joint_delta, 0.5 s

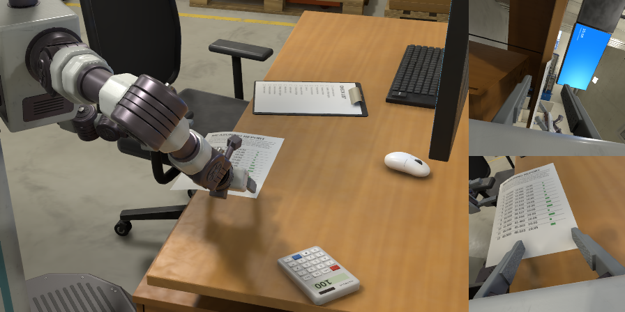R joints -4 102 -45 128 4 3 -116, 388 -318 16, 54 54 -64, 71 -70 0, 90. L joints -1 32 -51 117 10 -4 109, 436 -14 -6, 71 -70 0, 0 0 100, 56. Torso joints 568. Camera -318 -1574 913, 43 76 -50, 87 -49 0

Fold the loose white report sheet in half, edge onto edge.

R499498502500495498499501 L577418493421467474508460
